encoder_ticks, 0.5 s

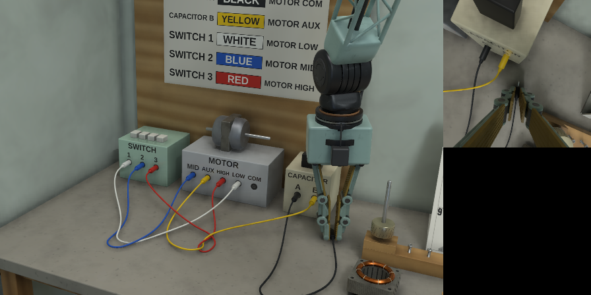R joints 60 39 108 -7 31 19, 385 -661 26, -4 -7 -100, -96 -29 5, 11. Torso joints 9. Camera 235 325 545, 36 -87 -34, -92 -39 3
2732,2492,3279,1965,2398,2267,11,9

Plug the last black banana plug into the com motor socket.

2734,2461,3267,1985,2441,2272,0,10
